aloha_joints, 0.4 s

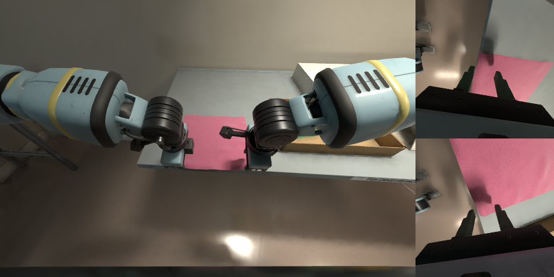R joints 145 30 -121 121 82 -65 5, 471 -127 45, 26 -2 -97, 96 -6 26, 45. L joints 136 27 -110 116 -99 71 -2, 477 80 45, 25 -2 -97, 97 -6 25, 45. Torso joints 338. Base. Head 0 49. Camera 215 0 436, 66 0 -75, 0 -100 0
[2.374, 0.464, -1.918, 2.033, -1.735, 1.244, -0.037, 0.41, 2.531, 0.532, -2.105, 2.120, 1.434, -1.130, 0.080, 0.41, 0.338, 0.000, 0.000, 0.000, -0.001, 0.850]

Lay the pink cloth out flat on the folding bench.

[2.415, 0.466, -1.965, 2.187, -1.933, 1.248, 0.168, 0.41, 2.561, 0.517, -2.133, 2.270, 1.222, -1.166, 0.313, 0.41, 0.335, 0.000, 0.000, 0.000, -0.001, 0.850]
